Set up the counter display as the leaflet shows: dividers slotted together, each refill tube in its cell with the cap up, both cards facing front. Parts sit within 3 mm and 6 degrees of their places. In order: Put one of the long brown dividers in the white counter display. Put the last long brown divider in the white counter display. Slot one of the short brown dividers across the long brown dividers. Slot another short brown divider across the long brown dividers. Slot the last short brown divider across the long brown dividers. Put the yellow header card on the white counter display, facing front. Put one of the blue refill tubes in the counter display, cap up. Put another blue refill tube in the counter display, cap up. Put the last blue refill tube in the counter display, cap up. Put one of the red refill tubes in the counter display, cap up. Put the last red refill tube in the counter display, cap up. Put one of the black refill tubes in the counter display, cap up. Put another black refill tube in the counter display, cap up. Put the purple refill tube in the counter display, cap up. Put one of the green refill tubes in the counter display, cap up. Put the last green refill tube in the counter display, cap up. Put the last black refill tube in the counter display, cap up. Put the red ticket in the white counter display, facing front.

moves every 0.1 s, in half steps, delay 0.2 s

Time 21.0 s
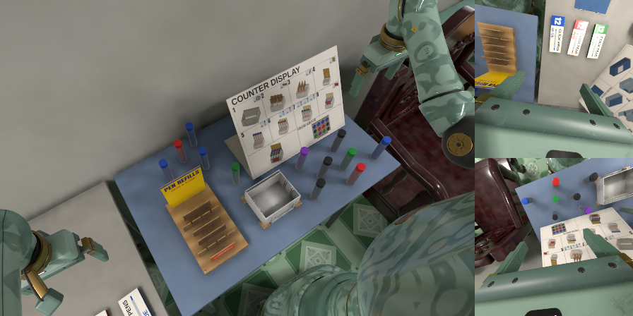C559 R586640385500600500413500451110e602605317 L422647271500600499412500452110e462577213

hold
R502500499
R504500501501496496500
R509500504504492491500
R514502507508486483500 L502498499
R518502508510482477500
R521500511512476468500
R525498516513470462500
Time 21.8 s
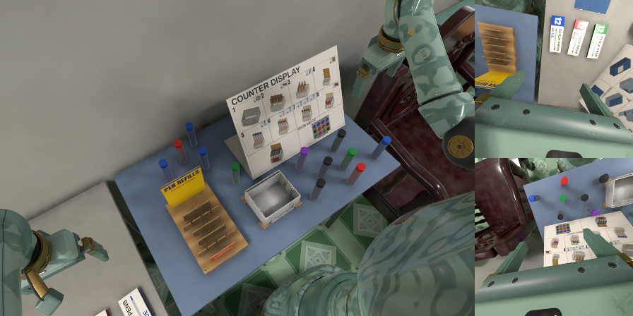C559 R589640386511599506419512443110e603606316 L422647271500600499412500452110e462577213

R524494521516464457500
R523484523518458450500
R517476527520452443500
R508466529523446436500
R493456531523442430500
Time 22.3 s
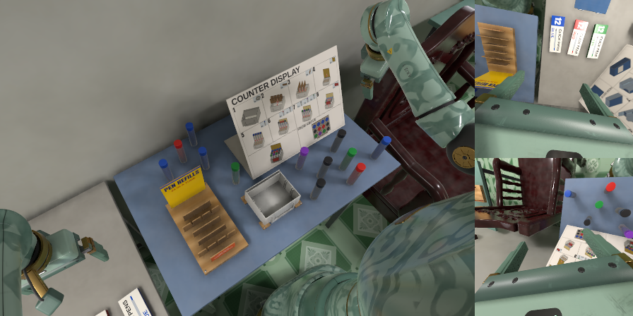C559 R595637392545584531457551425110e606608314 L422647271500600499412500452110e462577213

R476446529526436423500
R456430528531430413500
R432414524538426406500
R416402518543426402500e548516496
R412400510548430405500e558514501
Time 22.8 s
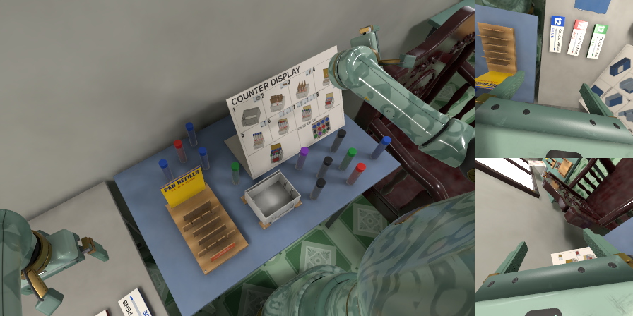C559 R585621400554526580549567445110e613612311 L422647271500600499412500452110e462577213

R414404504550434413500e567510512
R418412496551440417500e573504520
R422424487549446419500e577498526
R426442476547448420500e580494531
R429462465545450418500e583488532
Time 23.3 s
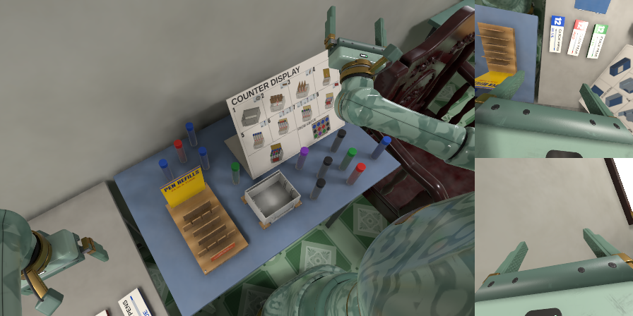C559 R563597399494462592599510511110e630614314 L422647271500600499412500452110e462577213

R435486455544452416500e583480534
R441510447542454415500e579474535
R448534443538458414500e572470537
R456550443536462414500e564466539
R468558442538462416500e556462541
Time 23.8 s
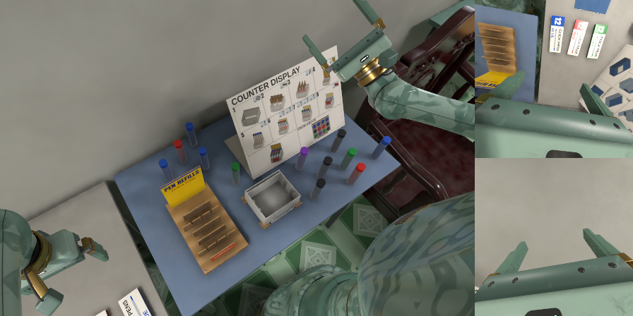C559 R545596387428464559563431536110e650609322 L422647271500600499412500452110e462577213

R481562441537462418500e548460543
R493564442538464422500
R505562441539462426500
R518560444539460428500e529454546
R532558448536458433500e525454541
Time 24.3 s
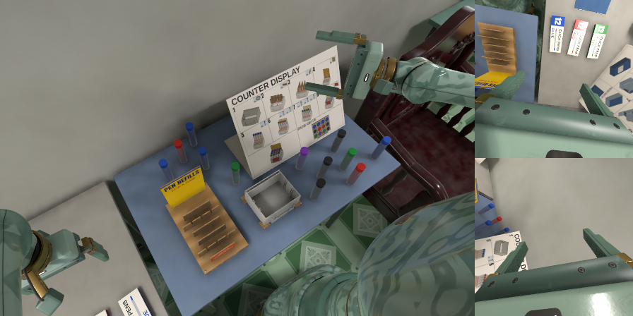C559 R541614371404515525488402513110e661600331 L422647271500600499412500452110e462577213

R548554453535456435500e522456538
R559548458535454437500e521458534
R569544464534456442500e520460530
R577538470531456444500e519460526
R583532477528456447500e518462522
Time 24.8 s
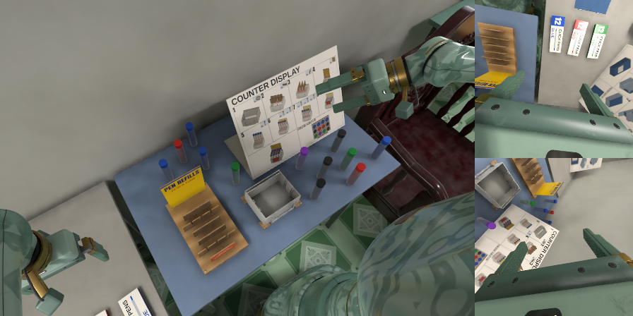C559 R554629359423563505439428467110e667589340 L422647271500600499412500452110e462577213

R585524484524458450500e515466519
R584516491523462455500e514468515
R580510496521464460500e514470513
R574506497517466463500e511474512
R568500501516468465500e509478510
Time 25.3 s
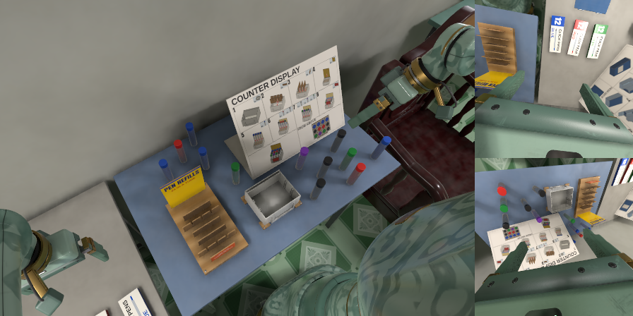C559 R577636355456590501435469430110e672580344 L422647271500600499412500452110e462577213

R563496502513472470500
R555494504510476475500
R544494503509480479500
R534494504508484482500
R526494504505488486500
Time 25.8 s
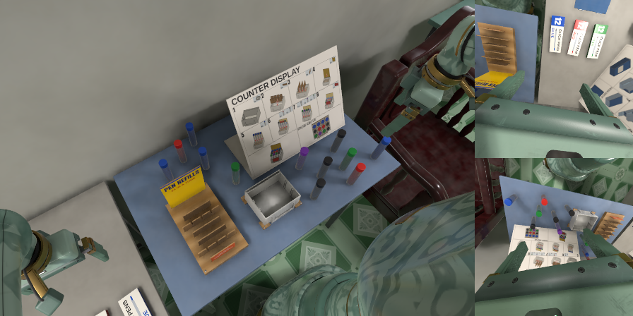C559 R593636356481598505450494414110e675575345 L422647271500600499412500452110e462577213

R517496502502494491500
R508498500501498496500
hold
hold
hold
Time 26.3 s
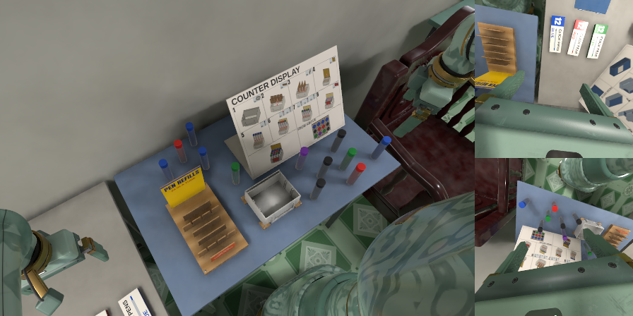C559 R597636356488599506455500411110e676573346 L422647271500600499412500452110e462577213

B504498503
B510494508
B517490514
B522488518
B524487519
B523487518
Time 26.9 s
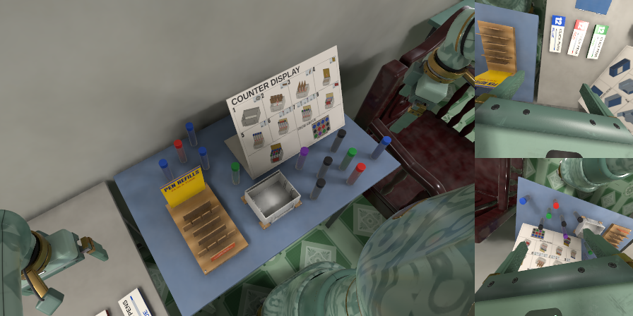C559 R594635362487599506458500409110e672573357 L422647271500600500414500449110e464577216

B520489516
B513493511
B506497505
hold
hold
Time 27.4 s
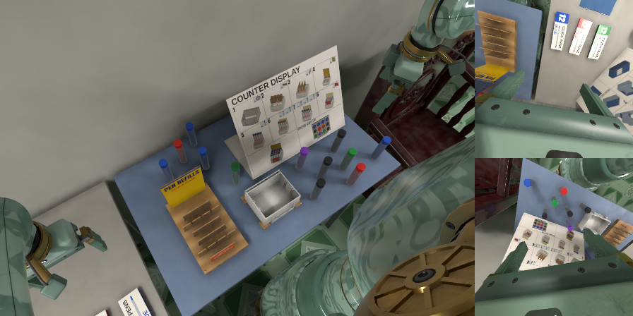C559 R588636375487599505463500407110e667573370 L421647275500600499417499444110e466577220

hold
hold
L501500502
R500506500e500506500 L500506500e498502499
R501518498e501516502 L499518498e496510499
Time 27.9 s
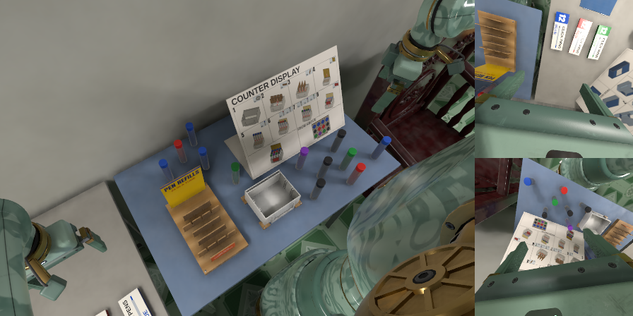C559 R588636374487599505463500407110e667573371 L421647274500600499417500444110e466577220

R499530498e499528502 L499530498e495522497
R500540500e499538502 L500540500e496530499
R500552500e498544501 L502550501e496536501
R502552499e500544500 L502550499e496538501
R500542500e501540502 L500544500e496536501
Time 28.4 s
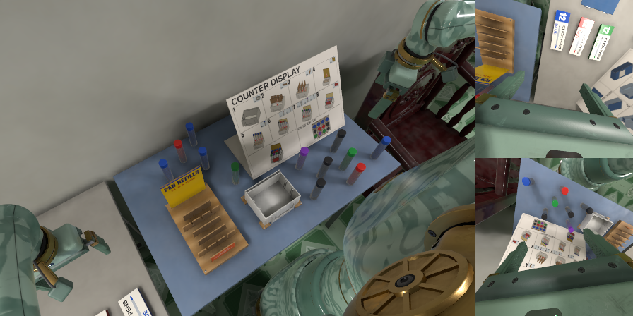C559 R588643374487599505463500407110e667582371 L421655274500600499417500444110e465584220

R500538500e501538502 L500540500e496536501
R500538500e501538502 L500536500e496534499
R500538500e501538502 L500538500e496534499
R500538500e499538502 L500540500e496534499
R502538499e501538504 L502538499e496534499
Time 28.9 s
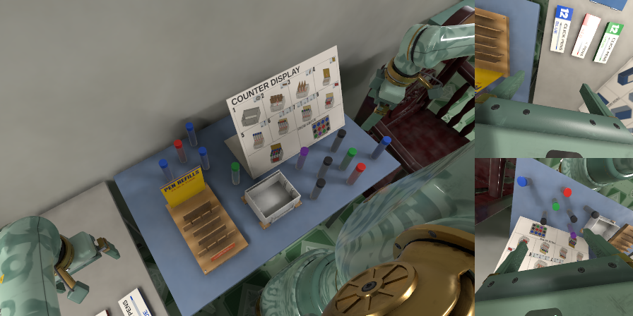C559 R588655374487599505463500407110e666592371 L421667274500600499417499444110e464593220

R502540499e501540504 L502540499e496536499
R500542500e499542502 L500542500e496538499
R500542500e499542502 L499542498e496536499
R500540500e499540504 L499538498e496532499
R502538499e501538504 L500538500e494532500
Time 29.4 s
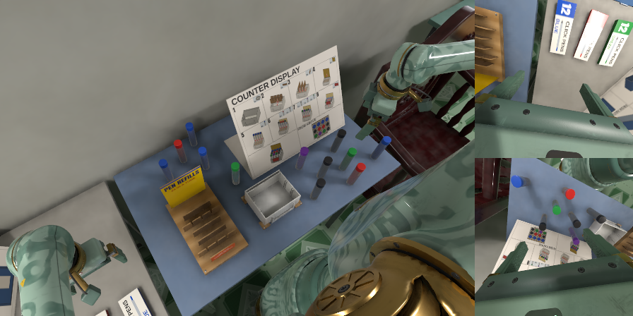C559 R588667374487599505463500407110e666603372 L421678274500600499417500444110e463603219

R501532498e502538506 L501532502e493530498
R499522498e500530506 L500522500e493522496
R500510500e499514504 Le495506497
hold
hold
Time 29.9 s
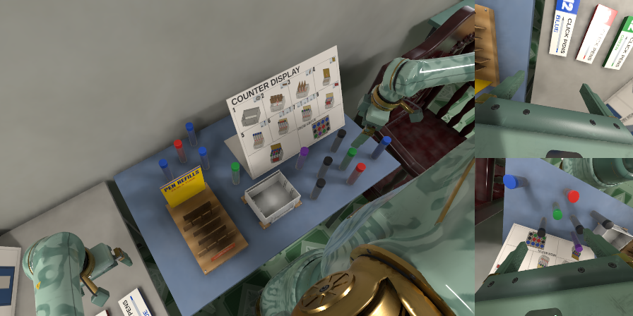C559 R587675374487599505463500407110e667611373 L421686274500600499417500444110e461609219

L502502499
hold
L504502501500502500460
L525504508498518501460
L550506518496538501460
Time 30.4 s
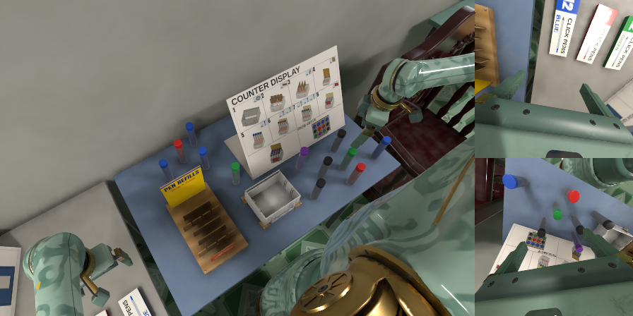C559 R588675374487599505463500407110e667611373 L421686274500600499417500444109e461609219

L575510526494556502460
L589514533494568502460
L596516535492574502488
L598516537492574502500
L596514537494572500500
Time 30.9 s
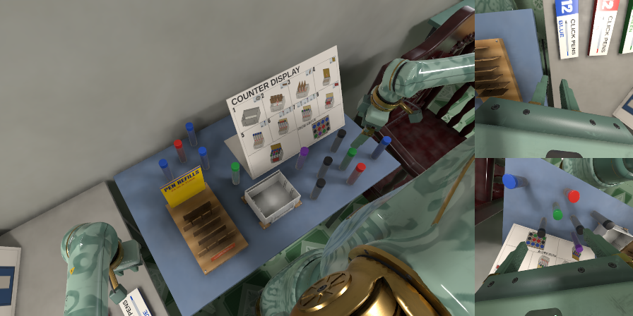C559 R588675374487599505463500407110e667611373 L438689280498600496401497487022e462612219

L596514537492572500500
L596514537492574502500
L597516539492574502500
L596518537494572500500
L590524535494568500500
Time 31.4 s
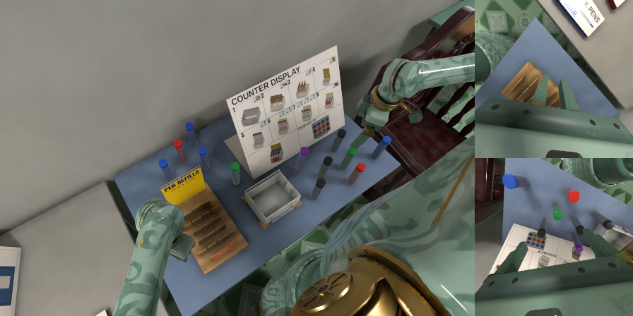C559 R588675374487599505463500407110e667611373 L464693291492599492416497554022e466622226

L560536524496546501500
L528548511498520501500
L507540502
L501522498
L499508498
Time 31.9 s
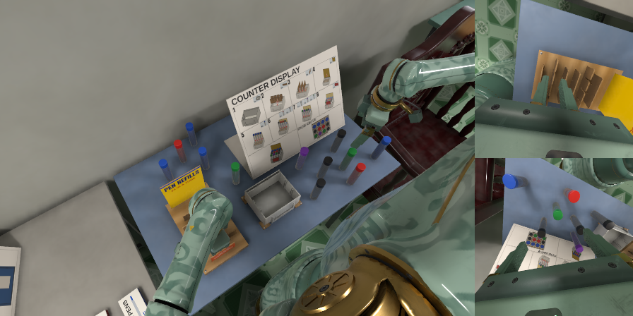C559 R588675374487599505463500407110e667611373 L480702297488599492445500584022e471631233

hold
hold
hold
hold
L506518507
L511536512
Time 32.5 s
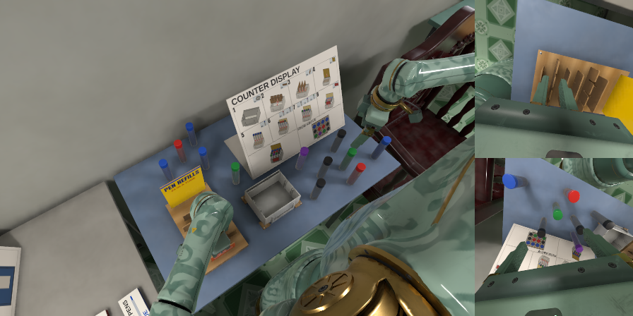C559 R588675374487599505463500407110e667611373 L480704297488599492445500583022e471631233

L509544510
L503540505500500500478
L502524501
L501508498
hold
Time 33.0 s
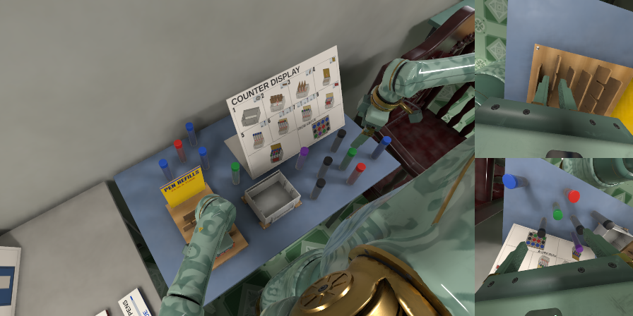C559 R588675374487599505463500407110e667611373 L482713299489599492445501583002e475636236

hold
hold
hold
L500474500e497496495
L502444501
L514420513
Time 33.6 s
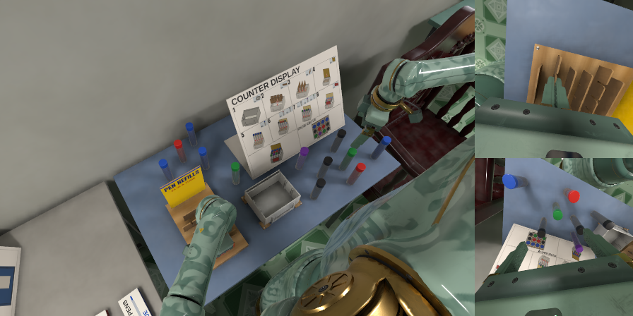C559 R588675374487599505463500407110e667611373 L482711299489599492445500584002e475635235

L530412527
L552430549498502501500
L571458566
L578472577500500500500
L582476578
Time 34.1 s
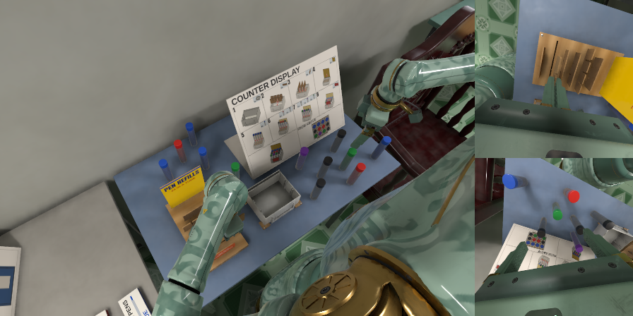C559 R588675374487599505463500407110e667611373 L492694308488599492445501584002e474635245

L582478576e545520594
L582480576e551516592
L582482576e552508590
L576490569e554502579
L551516545
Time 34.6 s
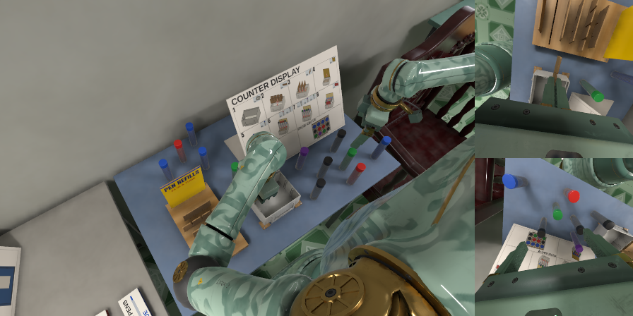C559 R588675374487599505463500407110e667611373 L513688329488599492445501584002e486640271

L521538517
L504536501
L498520499
hold
hold
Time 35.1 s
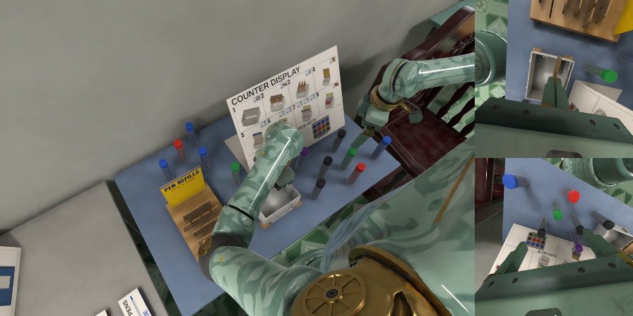C559 R588675374487599505463500407110e667611373 L520694336488599492445500584002e493642276

hold
hold
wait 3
L506508507
L512518513
L509522512
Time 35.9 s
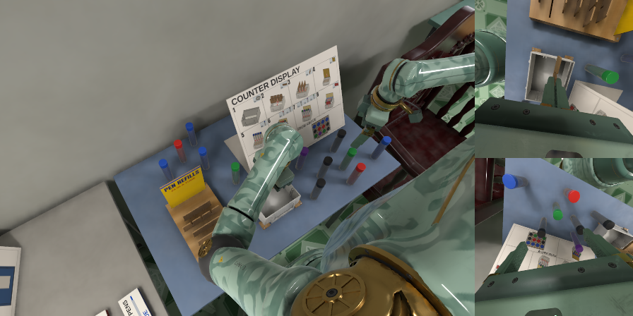C559 R588675374487599505463500407110e667611373 L520695336488599492445500584002e494642276

L503520505
L500516500
L501514498
hold
hold
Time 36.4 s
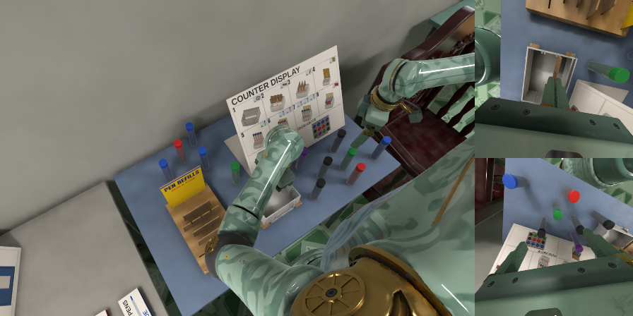C559 R588675374487599505463500407110e667611373 L522701338488599492445500584002e496643277

hold
hold
L500516500
L500532500
L500540500
L500540500
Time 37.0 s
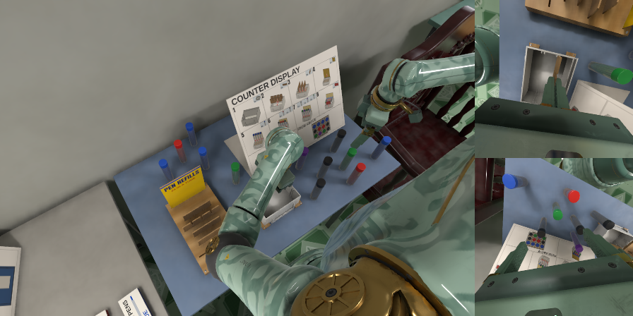C559 R588675374487599505463500407110e667611373 L522703338488599492445500584002e497643277

L499540498500500500500
L499536498
L502520499
L502506499
hold
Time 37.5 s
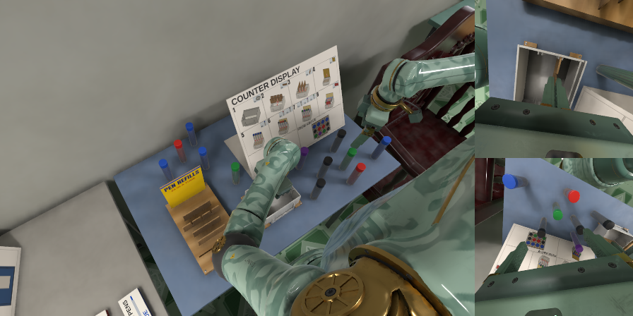C559 R588675374487599505463500407110e667611373 L521713338488599492445500584002e500644277

hold
L500502500499500498515
L500502500499500498513
hold
hold
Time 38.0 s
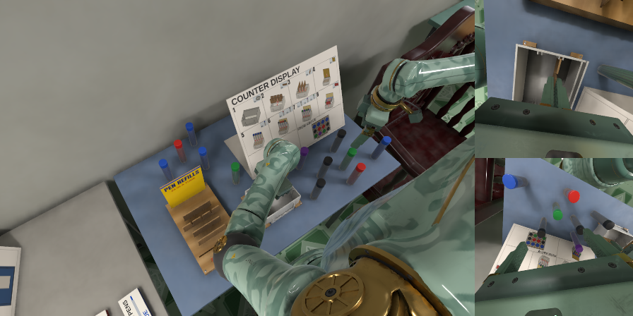C559 R588675374487599505463500407110e667611373 L522714338488599492445501584015e500644278

hold
hold
L499472498
L493446498500500500507
L465438486
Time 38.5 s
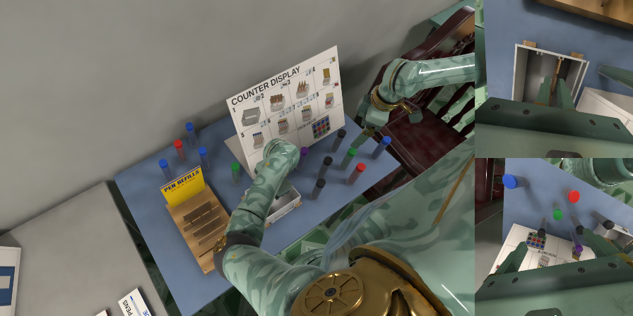C559 R588675374487599505463500407110e667611373 L522712338489599492445501584015e499644277

L433448474
L410468465
L401484462
L397492461
L397492461
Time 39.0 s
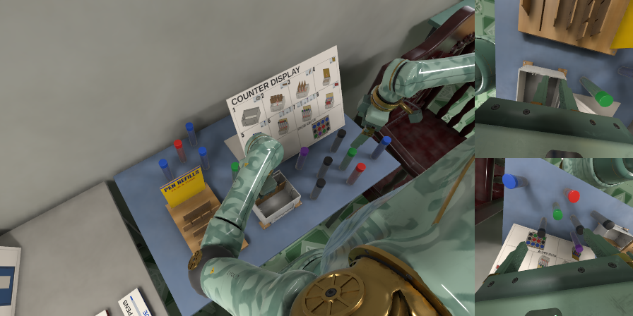C559 R588675374487599505463500407110e667611373 L504701331489599492445501584022e486641268

L399492460
L399494460
L401500460
L410510463
L443526478
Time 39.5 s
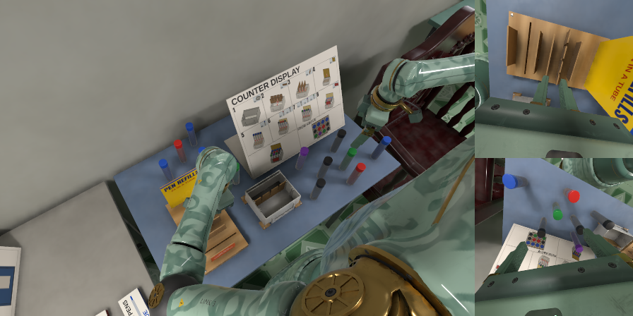C559 R588675374487599505463500407110e667611373 L477699320489599492445501584022e473634254

L477540491
L498534499
L502518499
hold
hold
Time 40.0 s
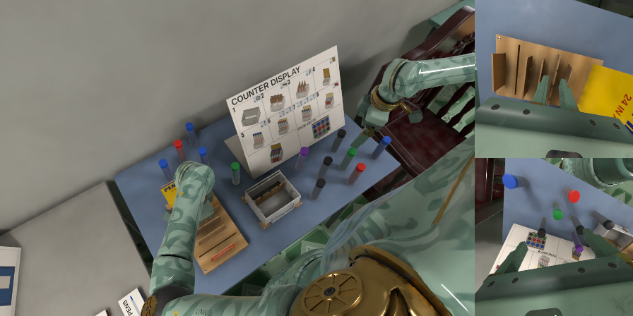C559 R588675374487599505463500407110e667611373 L469707318489599491445501584022e473634252

hold
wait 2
L500512500
L498526501501500502500
L498530501
L500526500502500499478
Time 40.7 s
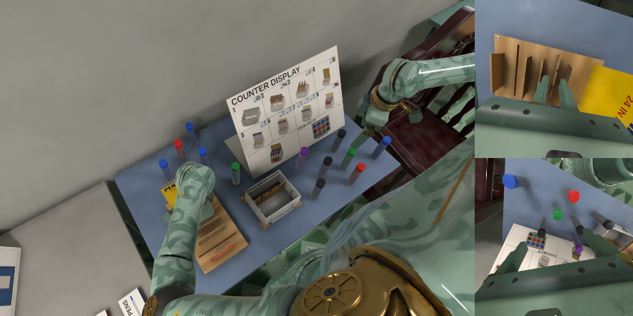C559 R588675374487599505463500407110e667611373 L469709317489599492445501584022e474635253

L500516500
L502508499
hold
hold
hold
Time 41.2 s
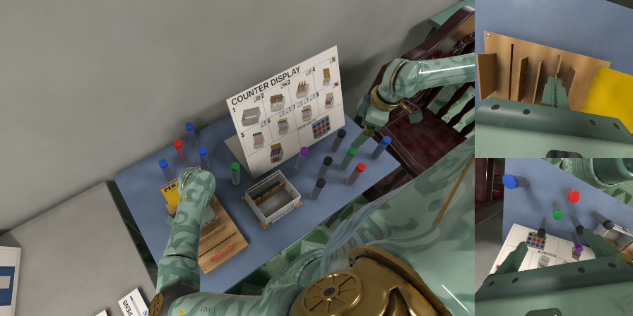C559 R588675374487599505463500407110e667611373 L469713318488599493445500584002e475636253

hold
L499478498
L502450499
L515424502
L533416508
L559432514498500501500
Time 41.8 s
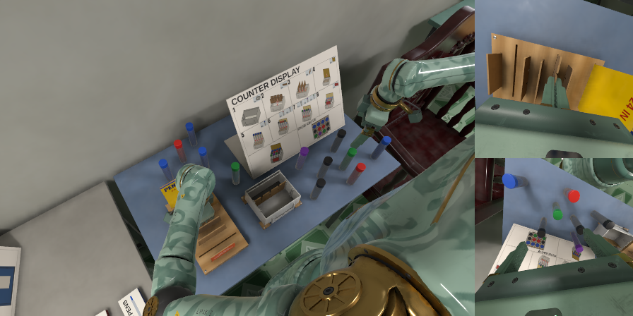C559 R588675374487599505463500407110e667611373 L471704318488599493445500584002e473634252

L586460519e518514528
L599478524
L603484523
L603486523
L603488523
